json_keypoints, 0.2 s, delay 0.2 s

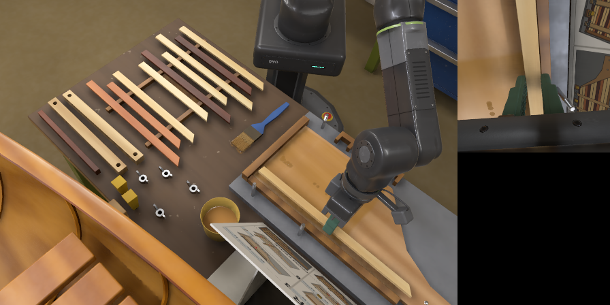R 694 80 62, 18 -13 -97, 79 -57 22, 18. Base. Camera 1040 -97 846, -52 -6 -85, -14 99 2
{"arm": {"points": [672.3, 96.3, 179.3, 678.9, 91.2, 58.1, 708.7, 69.5, 66.5]}, "base": [0.0, 0.0, 0.000]}

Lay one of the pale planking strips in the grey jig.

{"arm": {"points": [671.9, 94.0, 179.4, 685.4, 83.7, 60.2, 701.1, 72.2, 64.7]}, "base": [-0.1, -0.1, 0.000]}
